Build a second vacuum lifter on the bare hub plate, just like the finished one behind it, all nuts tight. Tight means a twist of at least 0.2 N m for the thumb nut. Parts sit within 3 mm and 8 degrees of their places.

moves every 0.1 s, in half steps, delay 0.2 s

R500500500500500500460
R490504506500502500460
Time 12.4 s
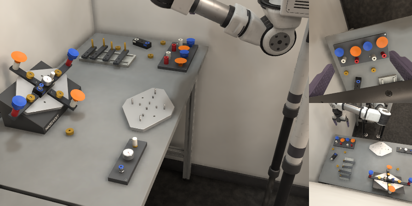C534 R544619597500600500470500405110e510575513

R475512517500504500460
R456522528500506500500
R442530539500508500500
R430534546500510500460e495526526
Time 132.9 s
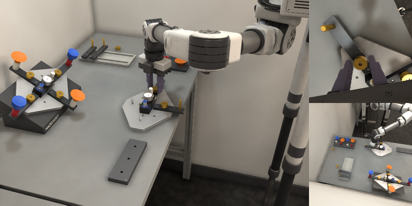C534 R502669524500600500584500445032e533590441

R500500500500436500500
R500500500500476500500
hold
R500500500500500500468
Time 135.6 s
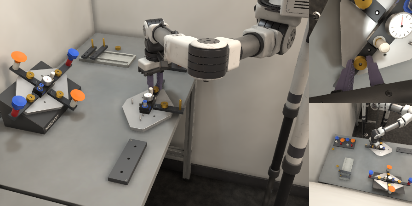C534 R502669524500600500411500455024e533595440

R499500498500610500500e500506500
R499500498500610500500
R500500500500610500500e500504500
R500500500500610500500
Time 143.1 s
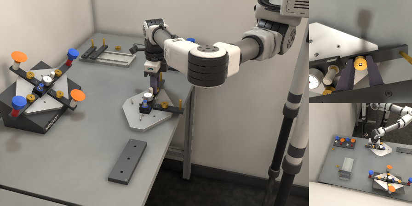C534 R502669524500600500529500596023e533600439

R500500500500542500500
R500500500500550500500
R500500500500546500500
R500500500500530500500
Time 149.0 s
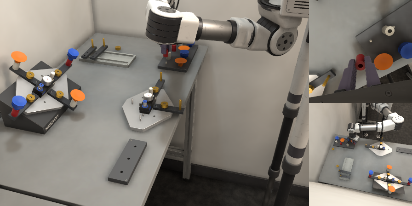C534 R513654571500600500561500579017e508591483

R492492403e547500407
R492498412e547502419
R494504431e540504437
R496510454e527508459
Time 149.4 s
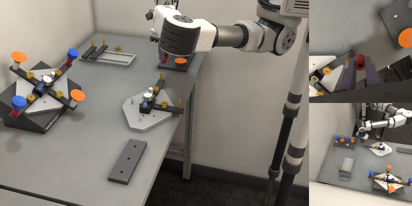C534 R511651550500600500561500579017e517589461

R497510476e514504480
hold
hold
hold
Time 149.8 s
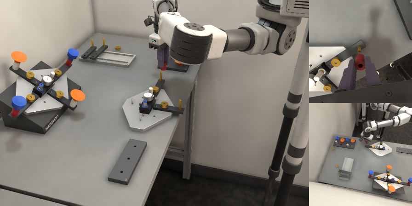C534 R510653541500600500561500579017e524590451

R492506507
R486512511
R487514510
R495514503
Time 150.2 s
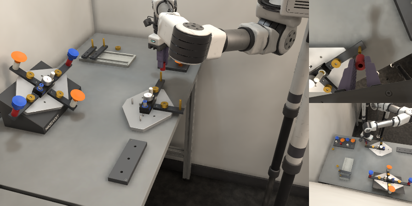C534 R508654543500600500561500579017e522591453

R500514500
R500514500
R500510500
hold
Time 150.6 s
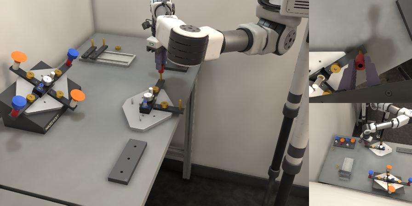C534 R508657543500600500561500579017e522592453

hold
hold
R500512500
R500526500
R500532500
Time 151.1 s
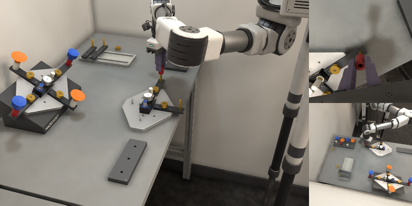C534 R508658543500600500561500579017e522594453

R500530500e497514499
R500526500e499506498
R500518500500500500511
R500510500
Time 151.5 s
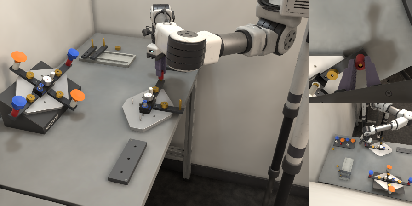C534 R508664543500600500561500579017e521596453

hold
hold
hold
hold
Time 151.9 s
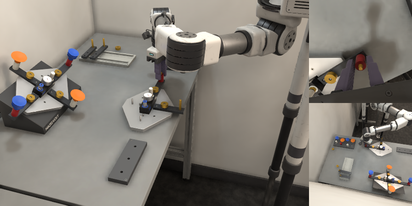C534 R508666543500600500561500579028e521597453

R500480500
R500462504500500500503
R505456525
R510458548500498500500e476476542
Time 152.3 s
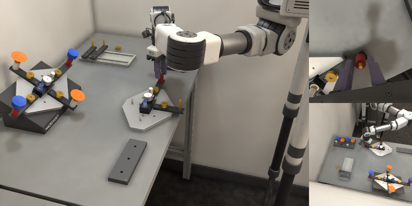C534 R508664543500600500561500579031e521596453

R513470574500496500500e463480563
R516486590500494500500e456486584
R518496598500494500500e456492595
R518502598500494500500e461498599
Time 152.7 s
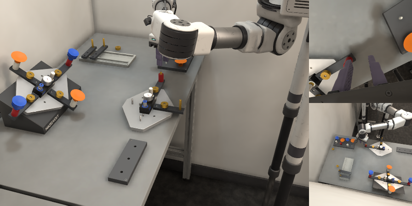C534 R511656558500600500559500581031e514591467

R520506597502494499500e468502595
R519510596502494499500e474506594
R518510589500494500500e480506588
R515512581501496502500e487506584
